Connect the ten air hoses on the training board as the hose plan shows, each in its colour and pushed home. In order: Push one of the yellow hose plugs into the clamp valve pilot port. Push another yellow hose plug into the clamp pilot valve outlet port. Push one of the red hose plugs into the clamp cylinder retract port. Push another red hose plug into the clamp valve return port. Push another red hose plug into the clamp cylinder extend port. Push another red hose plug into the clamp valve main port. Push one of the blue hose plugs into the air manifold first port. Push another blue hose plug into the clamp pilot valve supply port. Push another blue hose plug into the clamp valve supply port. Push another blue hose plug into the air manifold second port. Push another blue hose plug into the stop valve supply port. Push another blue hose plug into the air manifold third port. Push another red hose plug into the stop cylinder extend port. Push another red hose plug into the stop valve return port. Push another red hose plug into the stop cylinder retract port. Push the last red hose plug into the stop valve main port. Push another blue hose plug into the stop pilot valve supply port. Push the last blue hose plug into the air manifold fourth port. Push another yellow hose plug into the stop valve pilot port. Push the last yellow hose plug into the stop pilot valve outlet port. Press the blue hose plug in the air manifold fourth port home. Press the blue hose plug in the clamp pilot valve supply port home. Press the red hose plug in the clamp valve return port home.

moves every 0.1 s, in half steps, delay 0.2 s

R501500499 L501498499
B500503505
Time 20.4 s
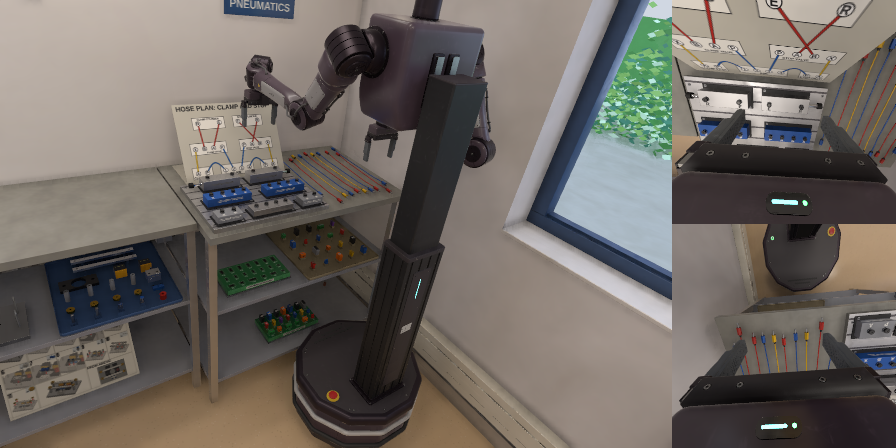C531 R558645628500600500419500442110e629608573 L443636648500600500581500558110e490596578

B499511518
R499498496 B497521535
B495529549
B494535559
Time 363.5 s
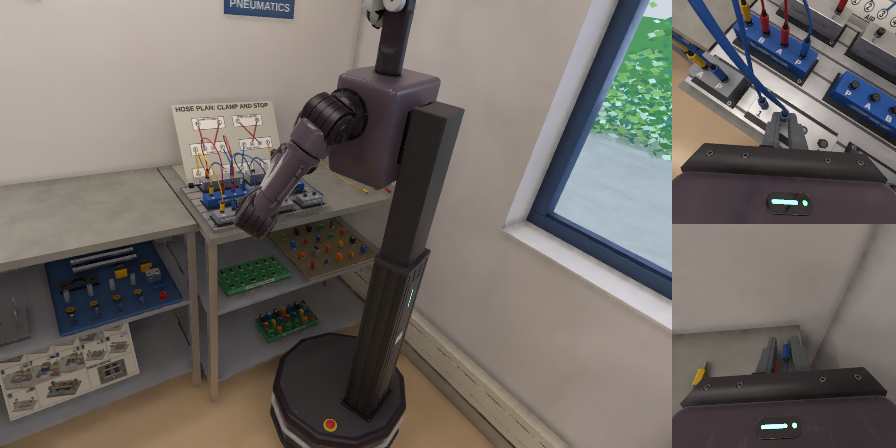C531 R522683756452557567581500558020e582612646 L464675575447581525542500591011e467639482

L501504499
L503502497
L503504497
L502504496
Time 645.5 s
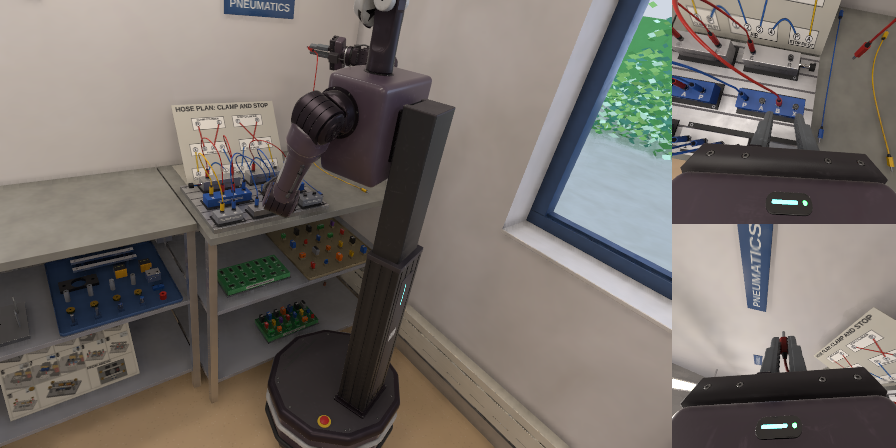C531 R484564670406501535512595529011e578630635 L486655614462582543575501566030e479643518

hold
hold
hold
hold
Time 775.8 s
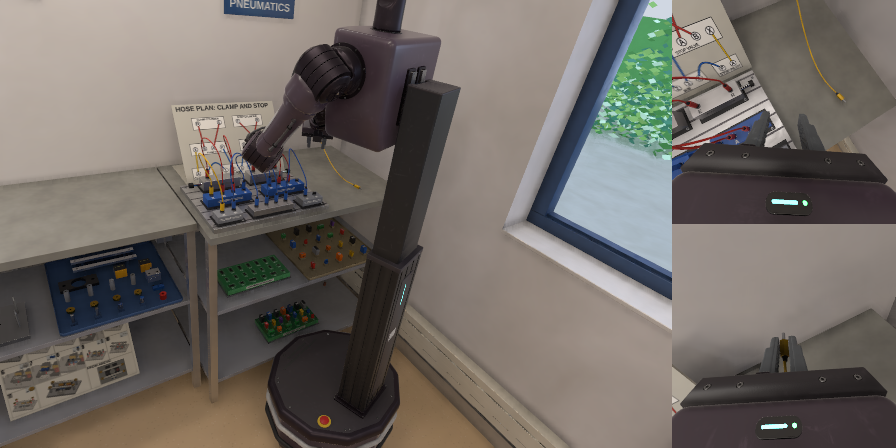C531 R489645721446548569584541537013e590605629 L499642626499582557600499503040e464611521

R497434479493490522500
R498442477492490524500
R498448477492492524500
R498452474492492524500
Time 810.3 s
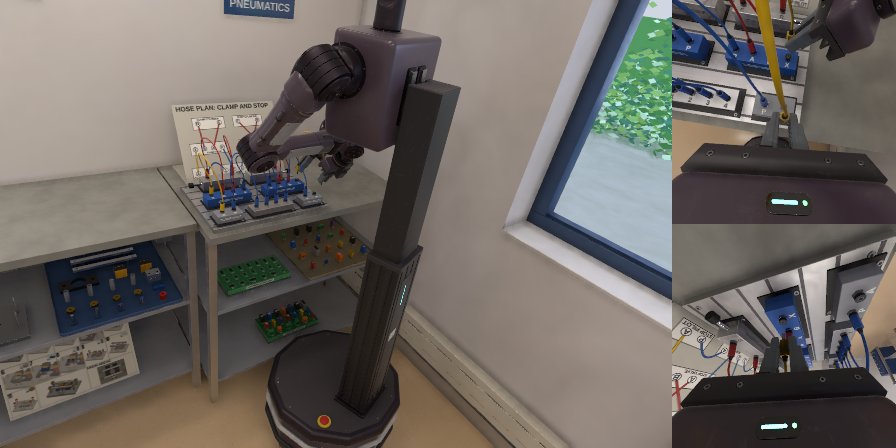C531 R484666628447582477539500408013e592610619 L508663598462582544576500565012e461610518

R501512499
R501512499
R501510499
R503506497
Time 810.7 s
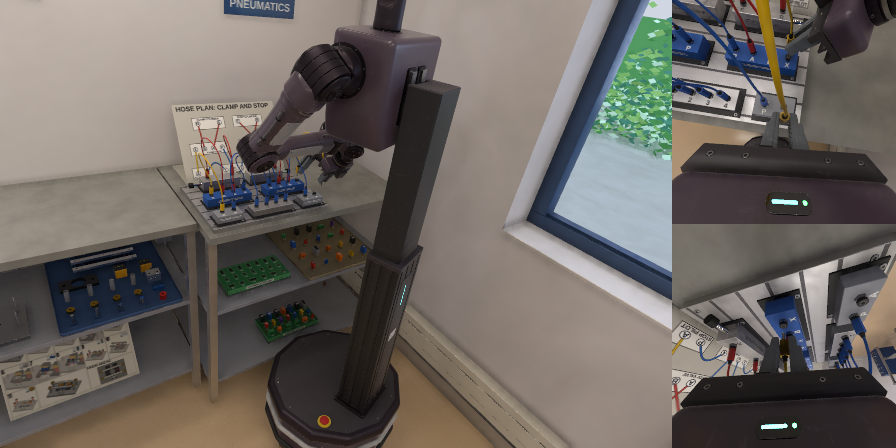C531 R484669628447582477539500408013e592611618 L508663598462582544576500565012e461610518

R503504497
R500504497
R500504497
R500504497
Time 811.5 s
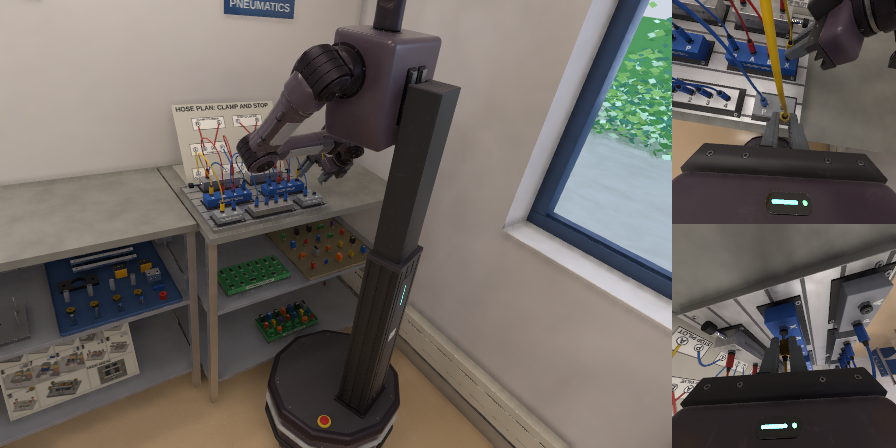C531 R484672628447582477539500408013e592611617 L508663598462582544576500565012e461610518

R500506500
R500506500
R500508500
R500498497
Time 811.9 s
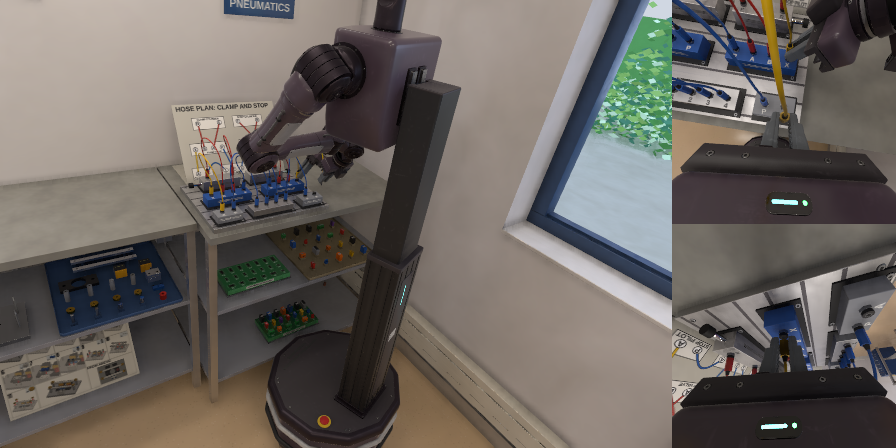C531 R484673628447582477539500408013e592611617 L508663598462582544576500565012e461610518

hold
R499496499500500500500
hold
hold
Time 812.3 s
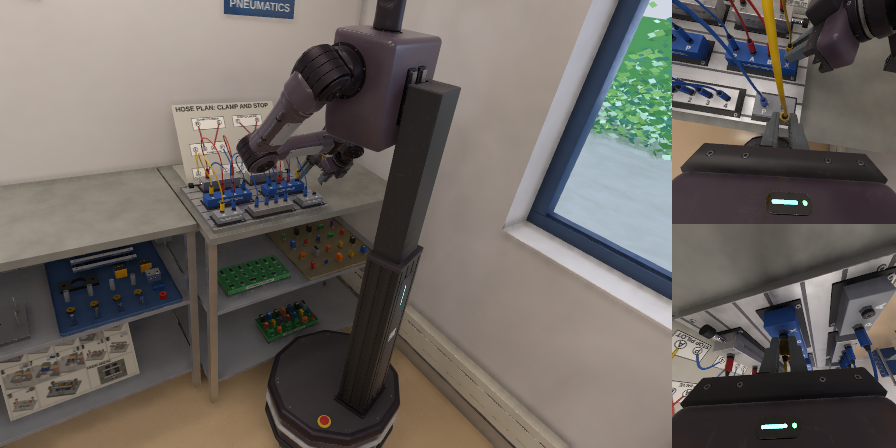C531 R484674628447582477539500408013e592611617 L508663598462582544576500565012e461610518

hold
R500498500
R499502499
R499506499
R500508497
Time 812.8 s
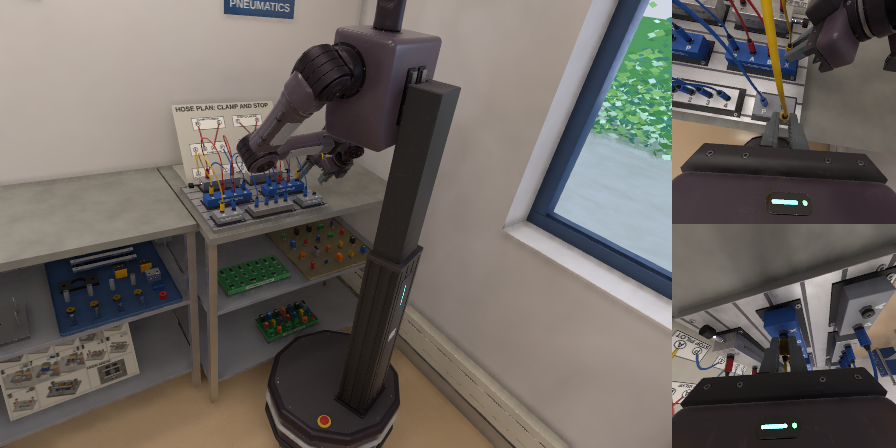C531 R484674628447582477539499408013e592611617 L508663598462582544576500565012e461610518

R500512497
R501516499
R501516499
R500518497
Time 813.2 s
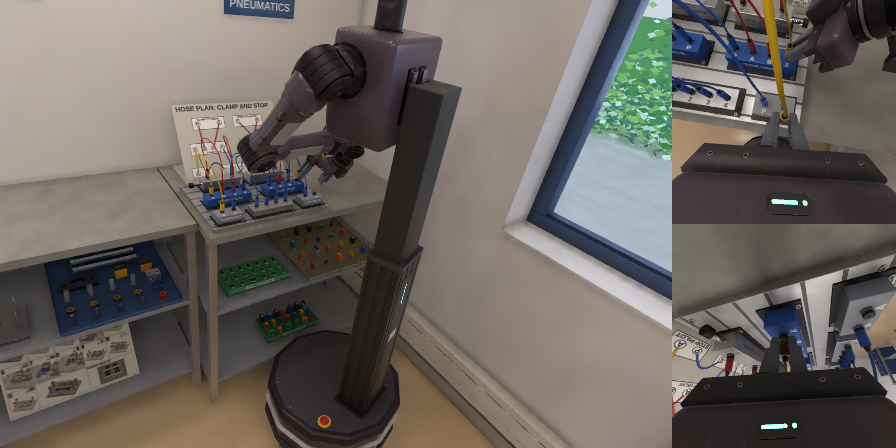C531 R484674628446581477539500408013e592611617 L508663598462582544576500565012e461610518

R500518497
R500520497
R500522497
R499500499501500499500
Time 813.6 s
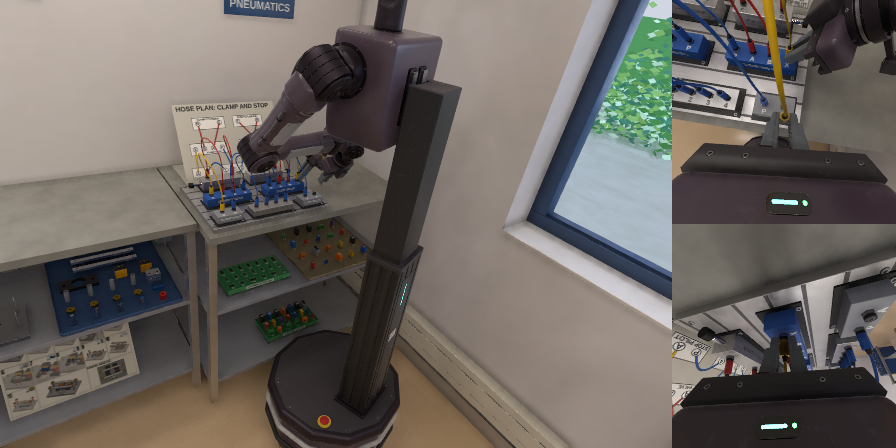C531 R484675628446581477540500408013e592611617 L508663598462582544576500565012e461610518

R500500497
hold
R500500497500502500500
hold
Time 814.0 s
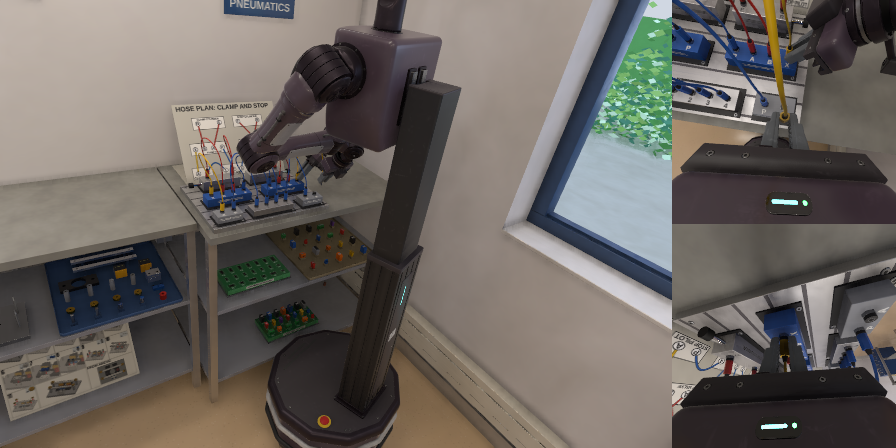C531 R484675628447581477540500408013e592611617 L508663598463582544576500565012e461610518

hold
hold
R500496497501500499500
R500494497
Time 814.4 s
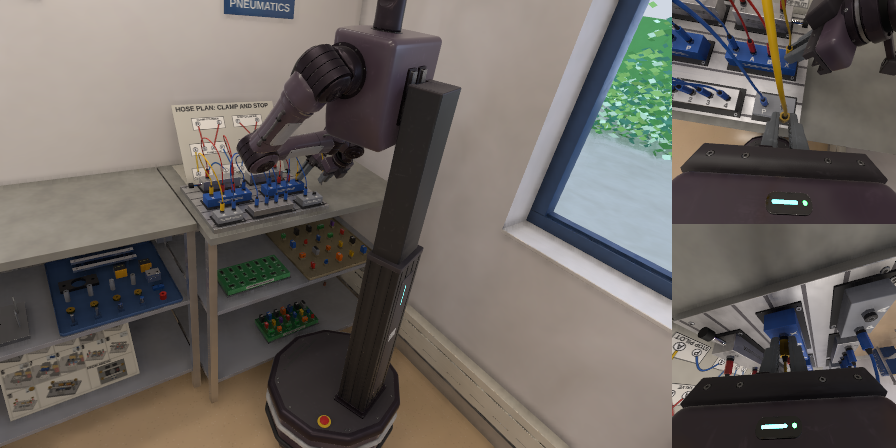C531 R484675628446581477539500408013e592611617 L508663598462582544576500565012e461610518

hold
hold
R502492496
hold
hold
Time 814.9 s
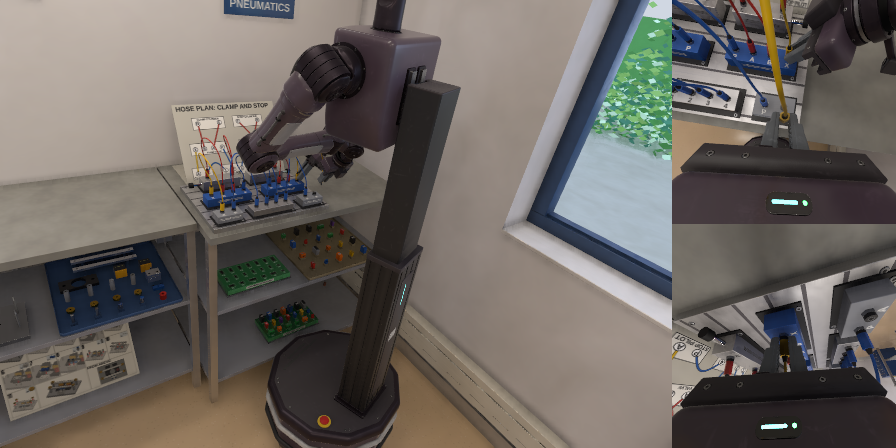C531 R484675628447582477539500408013e592611617 L508663598462582544576500565012e461610518

R502494496
R500498497499500501514
R500498497499500501509
hold
hold
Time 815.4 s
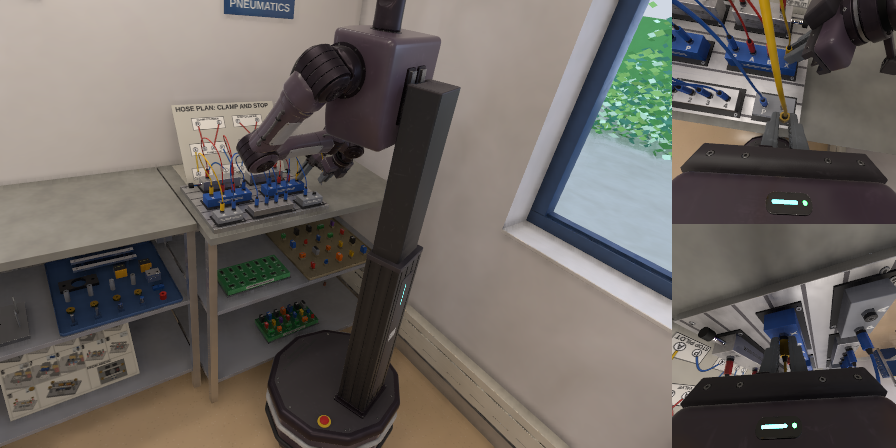C531 R484675628447582477539500408013e592611617 L508663598462582544576500565012e461610518

hold
hold
R503498497
R509486498
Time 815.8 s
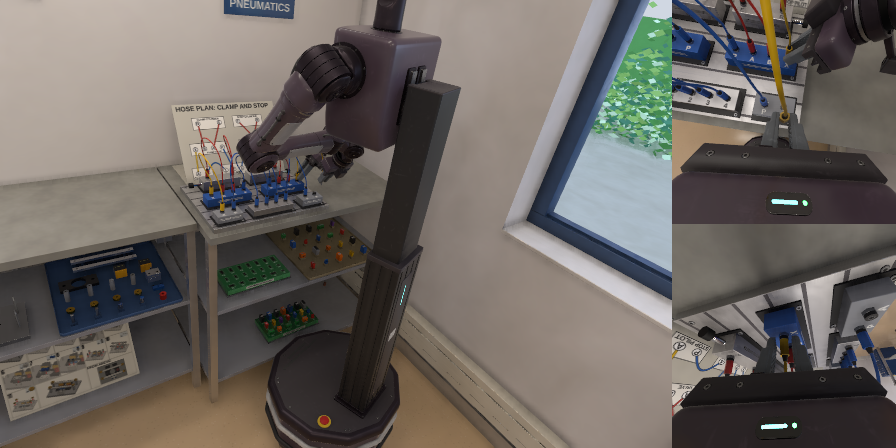C531 R484675628447582477539500408022e592611617 L508663598462582544576500565012e461610518

R514472501
R520462504
R522456504
R522454507
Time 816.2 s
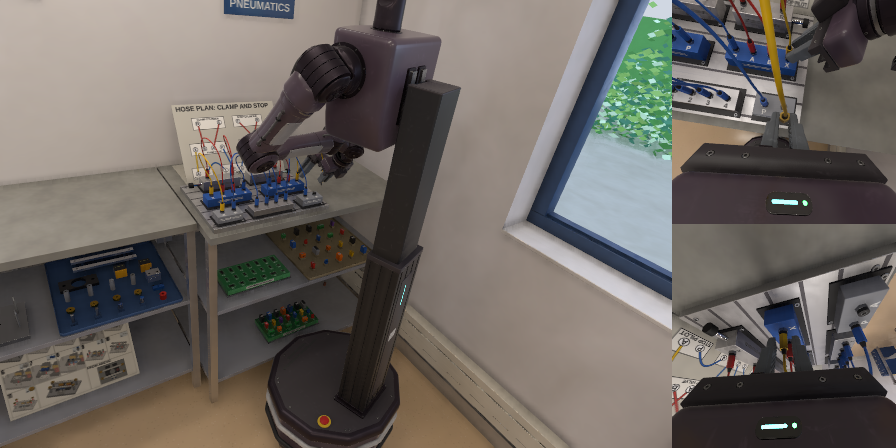C531 R486671628447581477539500408022e593610617 L508663598462582544576500565012e461610518

R525458510
R525464515500504500500 L497500500500498500500
R524468524500510500500 L494500503500494500500
R525472534500514500500 L493500507500494500500
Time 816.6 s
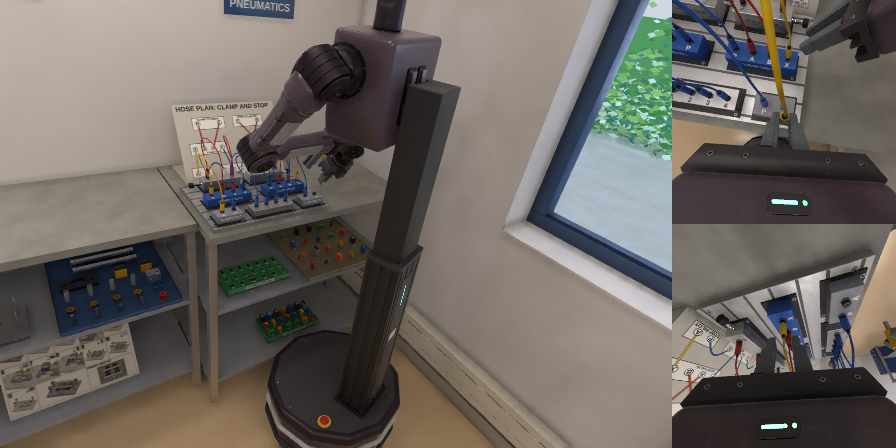C531 R491661631447581478538500408022e598606620 L508663598462582544576500565012e461610518

R527472541500516500540 L493502507500494500500
R528472545500516500540 L491504508500492500500
R529472549500518500540 L493504510501492499500
R530474551500520500540e513492493 L493504510501494499500
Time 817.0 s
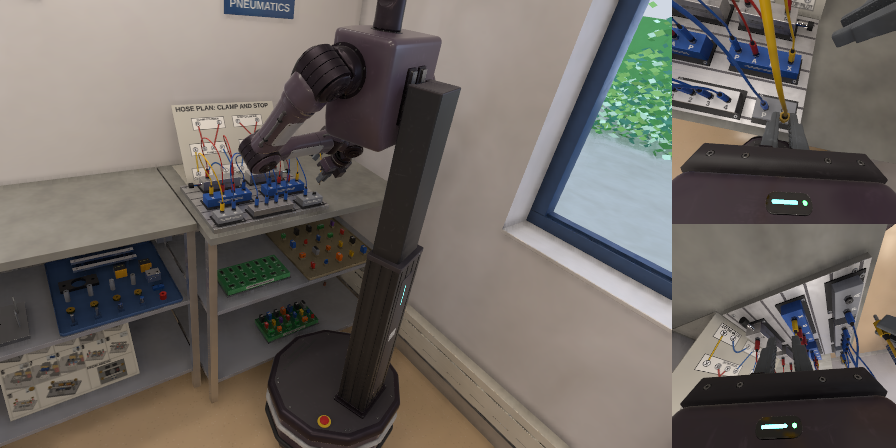C531 R497655639444581484528500404022e603602620 L506663600460582541572500569012e462611518

R528476551500520500540 L493504507501496501500
R526480549500520500540 L494506503501496501500
R526482549501520499540 L494510503
R521484543501520499540 L497512503
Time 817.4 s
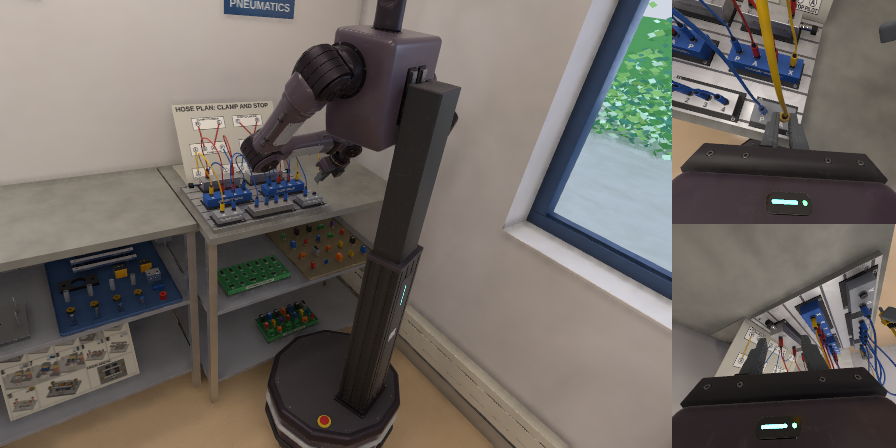C531 R503650651443581492513499401055e607600619 L505665603458582540569500572012e463611520

R517486536500518500537 L499512501
R513488529500514500500 L497512500
R512490522500512500500 L499510499
R507494510500508500500 L499506499500498500500
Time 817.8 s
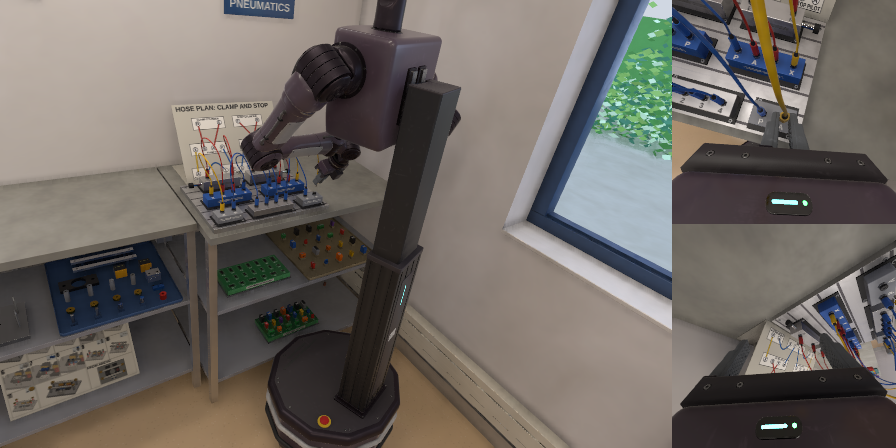C531 R508647661442582500499499400108e609599618 L504668604458582540569500573012e463610521

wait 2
R500498497
hold
L500504497
L500508497
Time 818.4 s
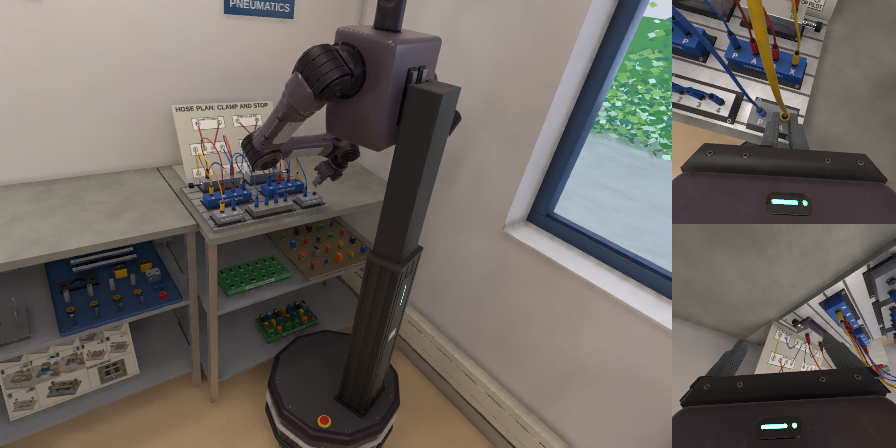C531 R509646664442582502495499400110e609599618 L504669604458582539568500573012e463610521

L500510500
L500510500
L499510499
L499512496
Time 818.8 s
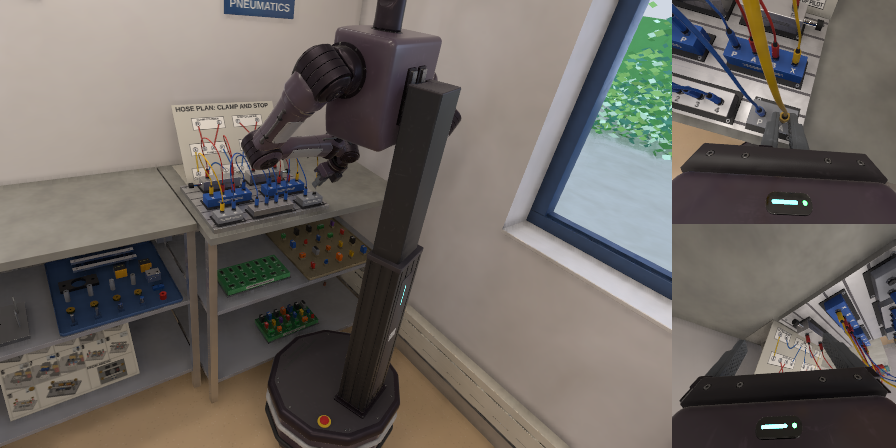C531 R509646664442582502495499400110e609599618 L503671604458582539568500573012e463609522

L500508497
L500504497
L500504497
L500506497
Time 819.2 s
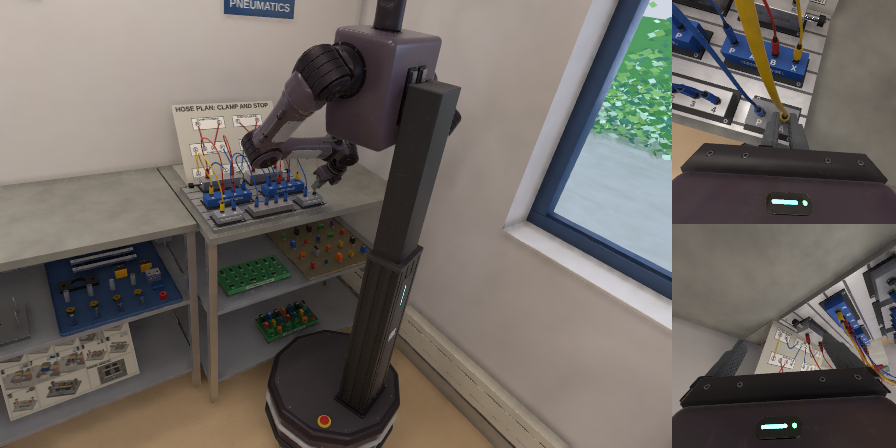C531 R509646664442582502495499400110e609599618 L503673604458582539568500573012e463609523

L501506499
L501506499
L502508496
L500498497500500500500
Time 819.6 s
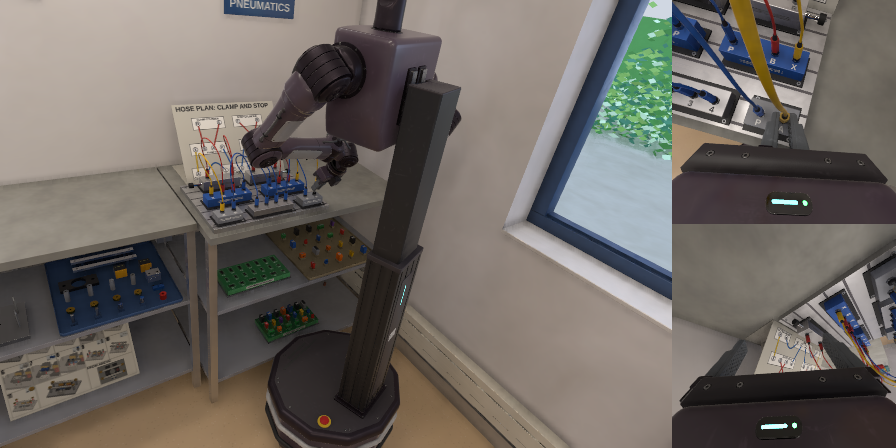C531 R509646664442582502495499400110e609599618 L503674604458581540568500574012e463609523

L502496496
hold
L502498496
hold
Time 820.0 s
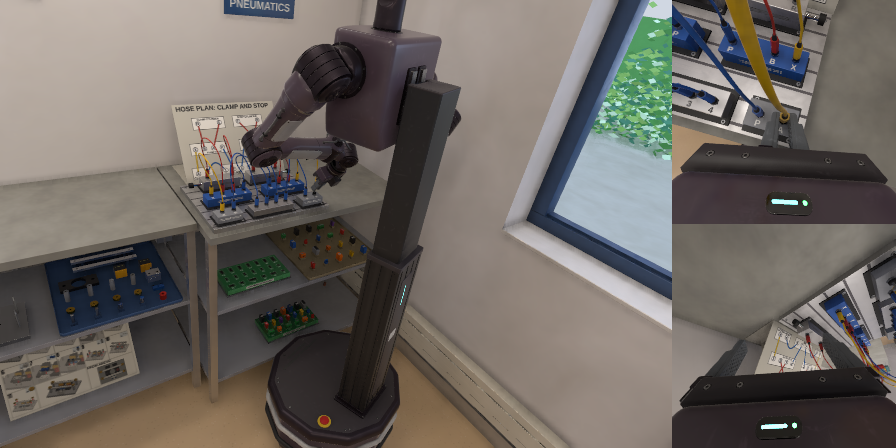C531 R509646664442582502495499400110e609599618 L503674605457581540568500574012e463609523

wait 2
L502500496499502499500
hold
L502502496
L502504496
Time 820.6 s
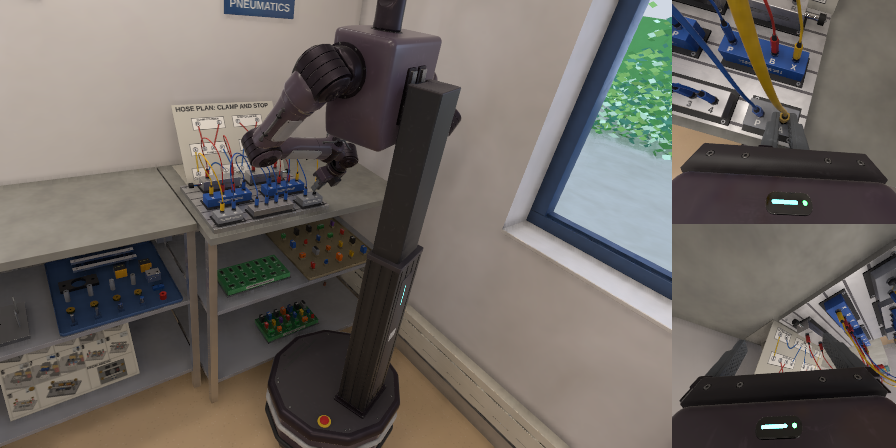C531 R509646664442582502495499400110e609599618 L503674605458582540568500573012e463608523

L502506496
L502508496
L500510494
L500510494
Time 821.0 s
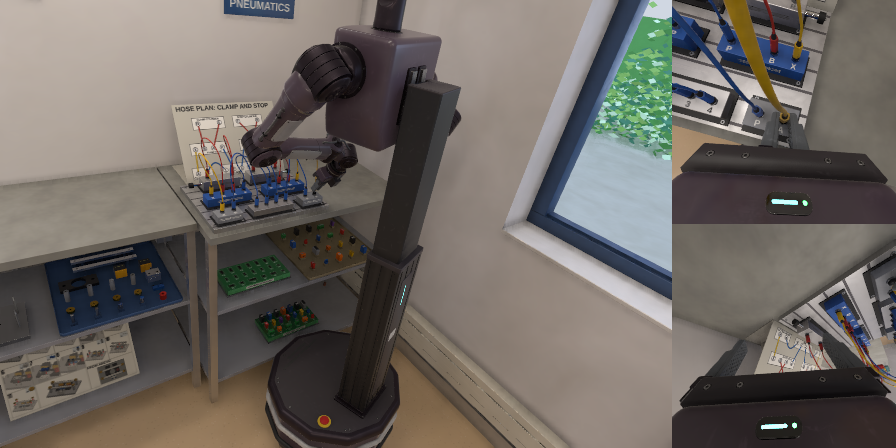C531 R509646664442582502495499400110e609599618 L503675605458582540568500573012e463608523

L502510493
L502510493
L502512493
L502514493
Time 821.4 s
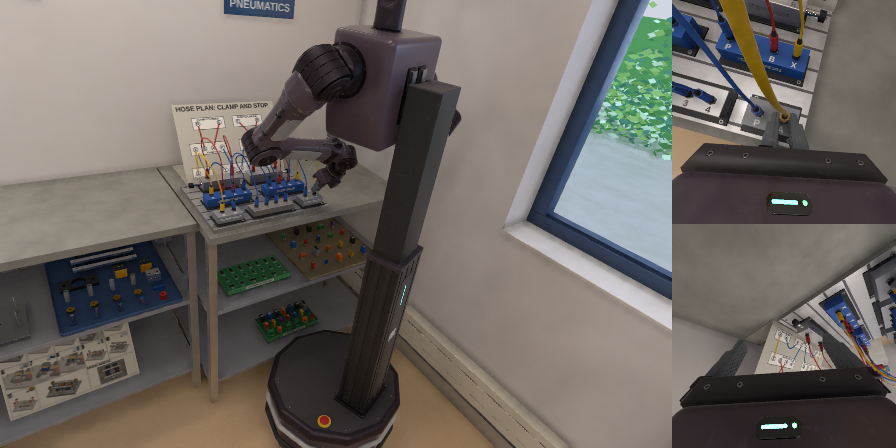C531 R509646664442582502495499400110e609599618 L503676605458581540568499573012e462608524

L502514493
L502516493
L500514494
L500516494
